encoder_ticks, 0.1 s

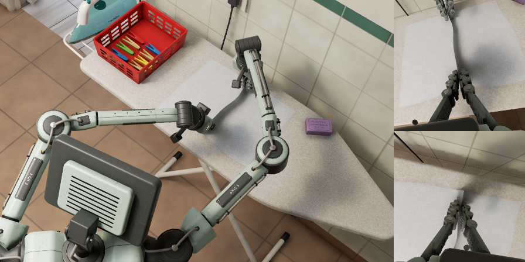R joints 111 54 -105 62 90 -90 51, 657 -507 908, 14 -15 -98, -71 -70 1, 4. L joints 110 -21 -97 67 -92 60 -131, 515 -366 909, 40 -40 -83, -71 -71 0, 3. Torso joints 270. Camera -446 -124 2397, 53 -11 -84, -10 -99 7
3309,2665,848,2751,3073,1025,2633,4,3304,1804,944,2811,1003,2730,561,3,270

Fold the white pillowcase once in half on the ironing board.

3313,2660,850,2744,3072,1018,2630,7,3307,1805,949,2809,1007,2734,556,6,270
